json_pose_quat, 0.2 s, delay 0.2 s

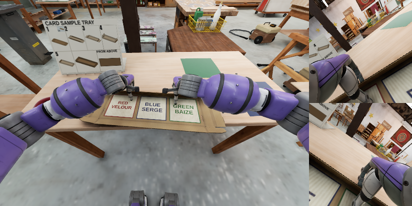R 575 -93 864, 19 -1 -98, 98 -2 19, 36, tips 14 -18 121, 18 33 109, 6 33 103, -10 37 104. L 582 144 865, 19 0 -98, -98 2 -19, 31, tips 18 10 123, 20 -36 112, 5 -37 105, -11 -38 108. Base. Camera 171 3 1273, 62 3 -78, 4 -100 0
{"right": {"position": [0.575, -0.093, 0.864], "rotation": [0.068, 0.712, 0.696, 0.066], "gripper": 0.036, "thumb": [0.014, -0.018, 0.121], "index": [0.018, 0.033, 0.109], "middle": [0.006, 0.033, 0.103], "ring": [-0.010, 0.037, 0.104]}, "left": {"position": [0.582, 0.144, 0.865], "rotation": [0.067, -0.697, 0.710, -0.069], "gripper": 0.031, "thumb": [0.018, 0.010, 0.123], "index": [0.020, -0.036, 0.112], "middle": [0.005, -0.037, 0.105], "ring": [-0.011, -0.038, 0.108]}, "base": [0.000, 0.000, 0.000]}

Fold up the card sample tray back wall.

{"right": {"position": [0.574, -0.093, 0.860], "rotation": [0.060, 0.710, 0.699, 0.058], "gripper": 0.032, "thumb": [0.014, -0.015, 0.122], "index": [0.017, 0.031, 0.108], "middle": [0.007, 0.033, 0.103]}, "left": {"position": [0.579, 0.144, 0.860], "rotation": [0.059, -0.698, 0.711, -0.061], "gripper": 0.027, "thumb": [0.017, 0.008, 0.123], "index": [0.021, -0.033, 0.109], "middle": [0.005, -0.035, 0.103], "ring": [-0.010, -0.038, 0.108]}}
